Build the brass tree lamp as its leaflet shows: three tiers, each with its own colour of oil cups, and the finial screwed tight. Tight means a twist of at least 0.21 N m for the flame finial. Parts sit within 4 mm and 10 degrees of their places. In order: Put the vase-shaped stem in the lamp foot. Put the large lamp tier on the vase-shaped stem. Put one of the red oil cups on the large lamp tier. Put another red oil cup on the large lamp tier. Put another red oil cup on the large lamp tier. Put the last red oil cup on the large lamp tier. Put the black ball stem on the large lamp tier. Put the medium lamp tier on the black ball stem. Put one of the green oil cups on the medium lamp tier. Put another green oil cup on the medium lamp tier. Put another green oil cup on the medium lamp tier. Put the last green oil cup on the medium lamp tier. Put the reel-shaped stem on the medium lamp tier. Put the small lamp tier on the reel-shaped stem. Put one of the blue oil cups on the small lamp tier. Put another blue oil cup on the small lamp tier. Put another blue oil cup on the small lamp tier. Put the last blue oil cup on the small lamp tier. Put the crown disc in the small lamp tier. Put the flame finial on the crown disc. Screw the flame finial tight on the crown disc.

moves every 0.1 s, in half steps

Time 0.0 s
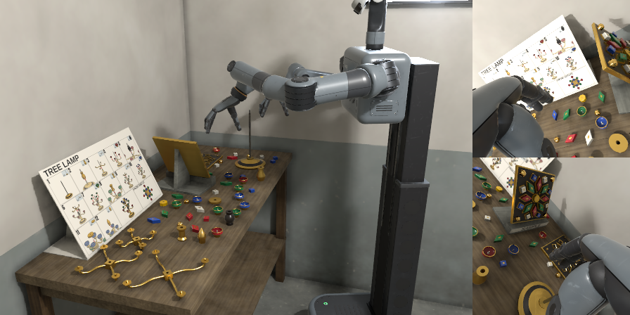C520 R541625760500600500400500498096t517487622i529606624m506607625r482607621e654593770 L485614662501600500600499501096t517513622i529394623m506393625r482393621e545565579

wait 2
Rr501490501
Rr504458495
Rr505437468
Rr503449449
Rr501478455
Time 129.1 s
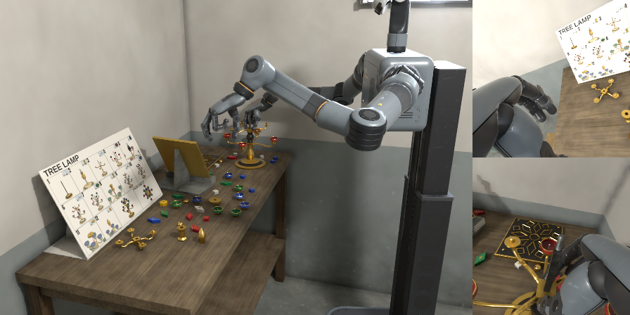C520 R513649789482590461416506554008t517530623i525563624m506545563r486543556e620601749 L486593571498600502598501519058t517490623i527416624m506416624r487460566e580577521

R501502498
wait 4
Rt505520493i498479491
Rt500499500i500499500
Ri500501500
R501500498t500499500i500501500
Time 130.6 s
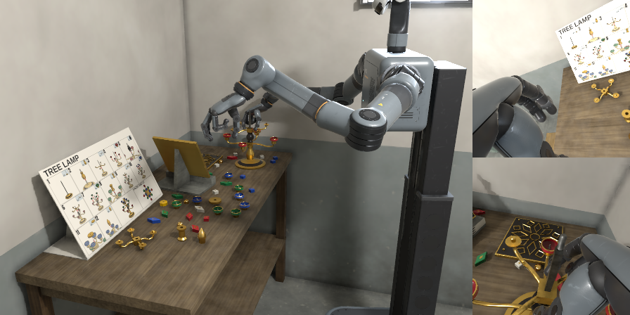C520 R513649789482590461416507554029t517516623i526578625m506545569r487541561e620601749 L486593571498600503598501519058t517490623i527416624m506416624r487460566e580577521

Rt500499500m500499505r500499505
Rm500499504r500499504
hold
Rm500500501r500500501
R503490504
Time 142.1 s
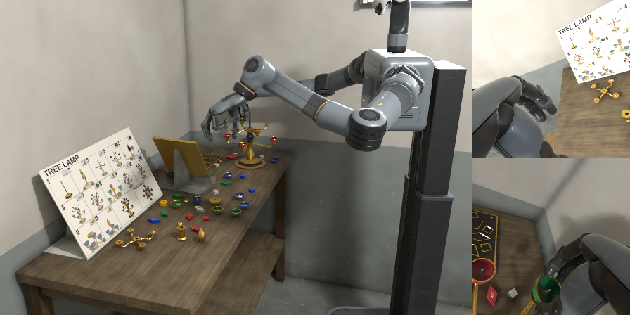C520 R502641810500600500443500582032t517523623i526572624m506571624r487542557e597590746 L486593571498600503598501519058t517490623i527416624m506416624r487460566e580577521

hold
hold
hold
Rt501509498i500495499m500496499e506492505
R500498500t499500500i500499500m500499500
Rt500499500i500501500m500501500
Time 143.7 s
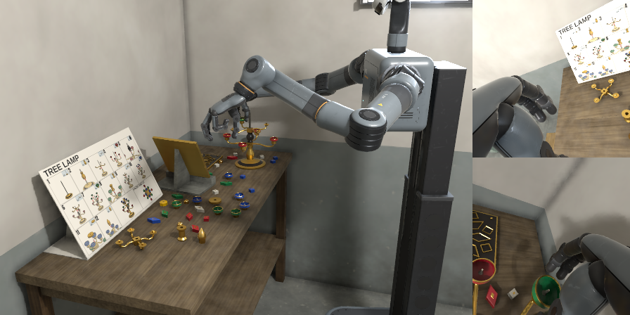C520 R503641810499600500443500582057t517510623i527583624m506584624r487540566e598589747 L486593571498600503598501519058t517490623i527416624m506416624r487460566e579577521

R500472500 L499526529500514500500
R500456500 L499544546500522500500
R500448500 L499560560500528500500
R500454500 L499574567498532499500
R500468500 L500580570497534501500
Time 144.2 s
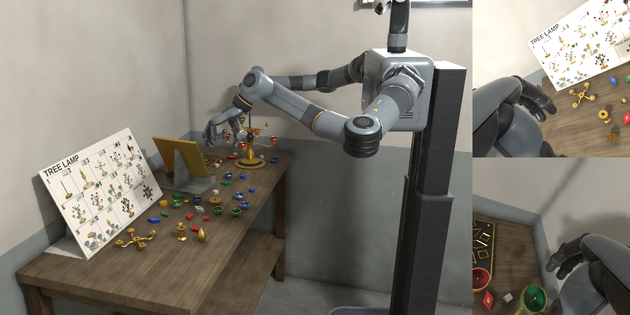C520 R503630809499600500443499582058t517510623i527583624m506584624r487540566e599586749 L486606584499600502600501498058t517490623i527416624m506416624r487460566e578583524

R500484500 L502582571499536502500
L506584568500536500500
L506586568500536500500
L507586566500536500500
L507586566500536500500
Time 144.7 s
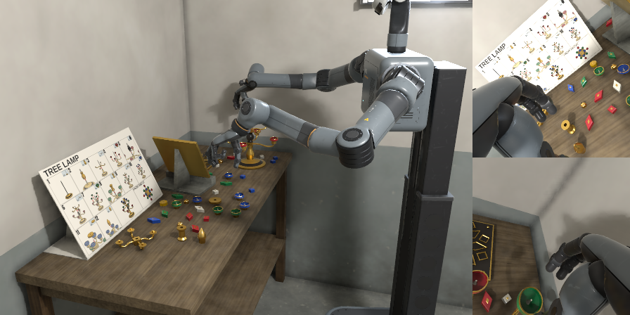C520 R503628810499600500443500582058t517510623i527583624m506584624r487540566e599585750 L487629603499600501593501464058t517490623i527416624m506416624r487460566e576592531

L507588566500536500500
L507588566500536500500
L507588564500536500500
L507588562500536500500
L508588563500536500500e480514544
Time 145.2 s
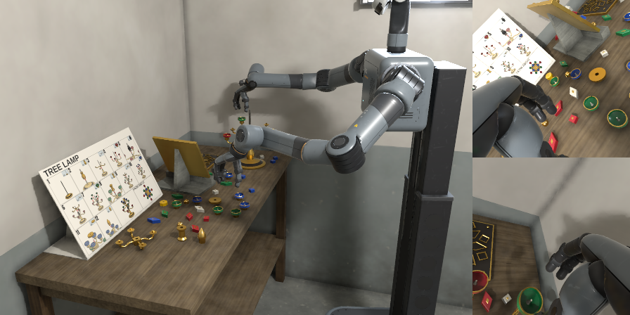C520 R503628810499600500443500582058t517510623i527583624m506584624r487540566e599585750 L489654621500600500576500435058t517490623i527416624m506416624r487460566e572600542

L508588563502536501500
L508588563500536500500
L508580556500532500500
L507570548499528502500
L506554537499522502500
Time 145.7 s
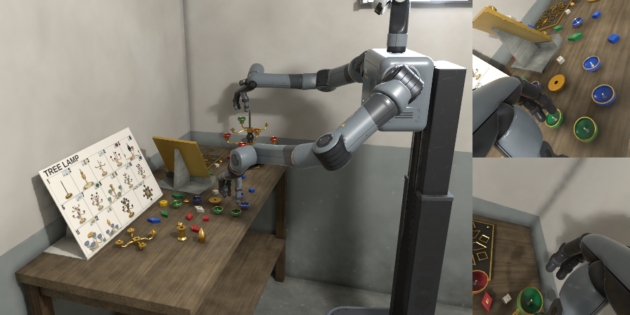C520 R502628810499600500443500582058t517510623i527583624m506584624r487540566e599585750 L492676637500600500552500414058t517490623i527416624m506416624r487460566e566603557

L504536527500514500500
L503518513502508501500
hold
L501500498500500500500
hold
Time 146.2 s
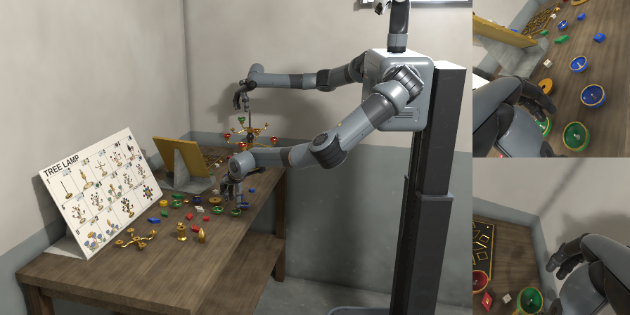C520 R503628810499600500443500582058t517510623i527583624m506584624r487540566e599585750 L492681640500600500545500411058t517490623i527416624m506416624r487460566e565604563

hold
L503508504
L507518508
L511528510
L511534510t500497500i500503500m500502500
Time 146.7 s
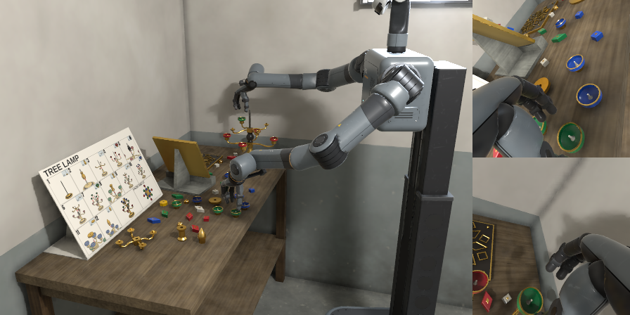C520 R503628810499600500443500582058t517510623i527583624m506584624r487540566e599585750 L493685642500600500545500411058t517490623i527416624m506416624r487460566e566605564

L509536509t500491500i499508500m500507500
L506530505t500488500i499512500m500512500
L504522502t500488500i499511500m500512500
L501516498500498500500t500499500i500501500m500501500
Lt500494499i500502499m500501499r500500498
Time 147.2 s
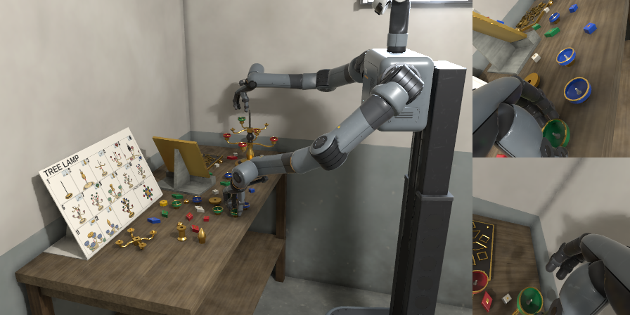C520 R503628810499600500443500582058t517510623i527583624m506584624r487540566e599585750 L495692643500600500546500411036t517480624i526427625m506427624r487460566e567608569

Lt501486497i500506499m500504498r500500497
Lt501482496i499509498m500507498
Lt502485497r500500497
Lt502484496i499511498m500509498r500500497
Lr500500497
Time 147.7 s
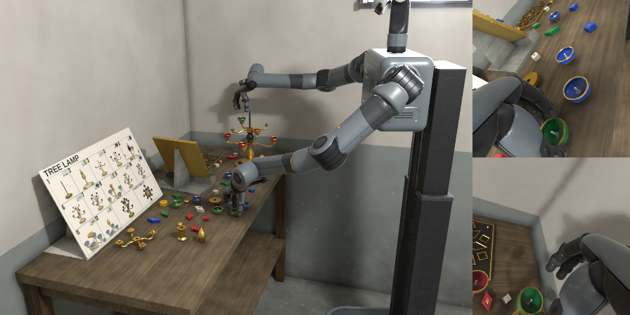C520 R503628810499600500443500582058t517510623i527583624m506584624r487540566e599585750 L495692643500600500546500411033t517477623i526427624m506428624r487460562e567608569

Lt502483496r500500497
hold
Lr500499497
L500500500
R503492495500498500500 L500490500
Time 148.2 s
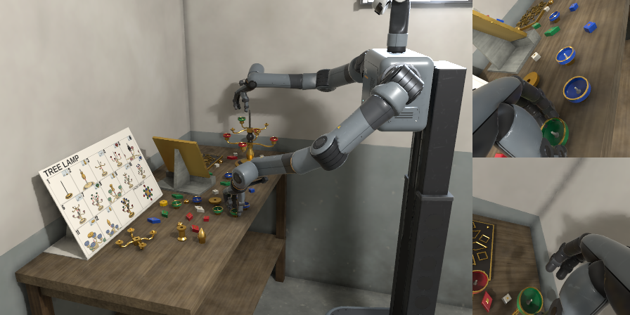C520 R503628810499600500443500582058t517510623i527583624m506584624r487540566e599585750 L495692643500600500546500411033t517477623i526428624m506428624r487459558e567608569

R511480483500494500500 L500470500r500499499
R522464471500490500500 L496446503
R531448457500484500500 L492424507
R536438447500482500500 L486408515500502500500
R540432440500480500500 L481398519e472460488
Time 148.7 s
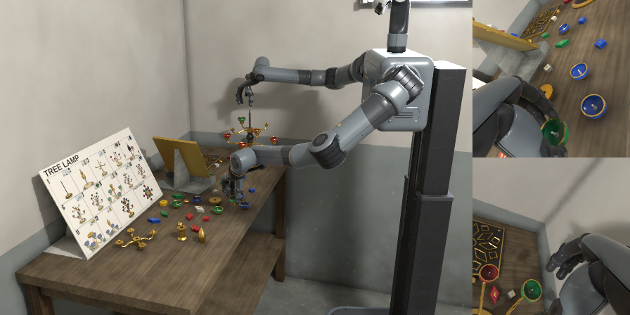C520 R508618800499600501435499576058t517510623i527584624m506584624r487540566e611583755 L493676645500600500545500411033t517477623i526428624m506428624r487458557e565604564

R539430437498478499500 L479394523
R538428434498476499500 L477394524
R539428432498476499500 L477394524
R539428432499478497500 L477394522500502500500
R537430431499478497500 L477392522
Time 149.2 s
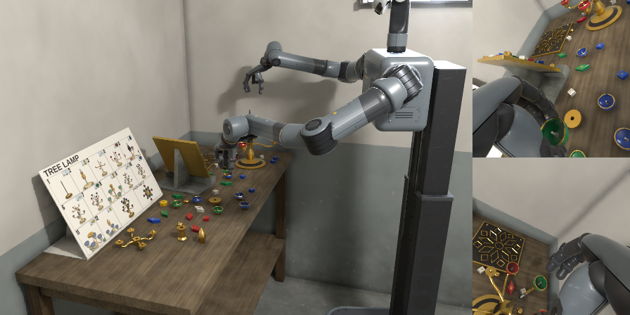C520 R519599783499600501420499560058t517510623i527584624m506584624r487540566e626577759 L487648651500600500545500410033t517477623i526428624m506428624r487458557e557592564

R536430431498478499500 L477392522
R536430431498478499500 L478394525
R534430430498476499500 L478394525501502498500e474444525
R534432430496476498500 L477398522
R533432427497478496500 L479408519
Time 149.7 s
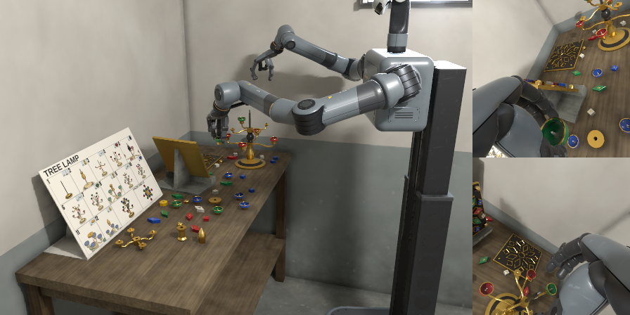C520 R528580763499600500409499542058t517510623i527584624m506584624r487540566e632575760 L481619658501600500543500410033t517477623i526428624m506428624r487458557e551579570

R531432426499478497500 L486426515
R529432425500476500500 L490446511
R530432423498476499500 L493466505
R530432423498478499500 L496484503
R528434422498478499500
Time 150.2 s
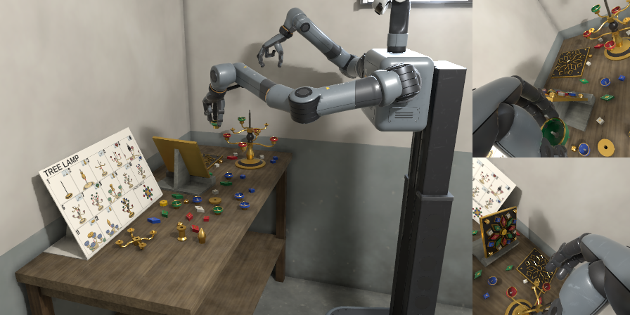C520 R537562743499600501402499522058t517510623i527584624m506584624r487540566e629571761 L478606660501600500543500410033t517477623i526428624m506428624r487458557e549572574

R527434422498478499500
R528434420498478499500
R526434419498476499500e487442500 Le501500498
R524438422498478499500
R522446430498480499500
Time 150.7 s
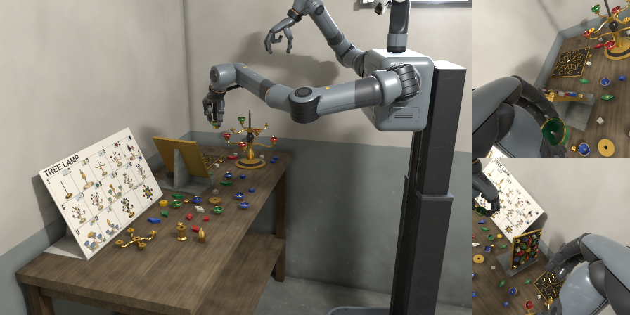C520 R544546722500600501400500501058t517510623i527584624m506584624r487540566e624557761 L478606660501600500543500410033t517477623i526428624m506428624r487458557e549572574

R518456444497484501500
R510466458497488501500 L500500500
R507478474497492501500
R504490488
hold
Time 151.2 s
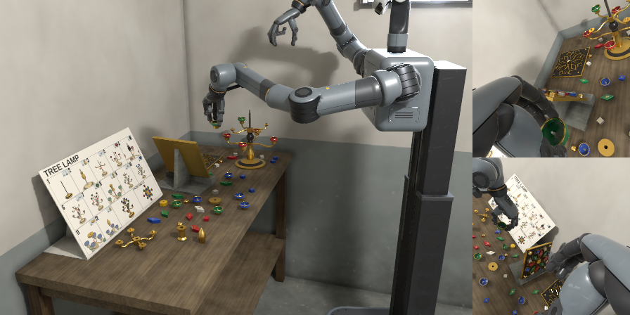C520 R547538712499600500400499492058t517510623i527584624m506584624r487540566e624548760 L478606660501600500543500410033t517477623i526428624m506428624r487458557e549572574

hold
hold
B504500493
B512500480
B521499463
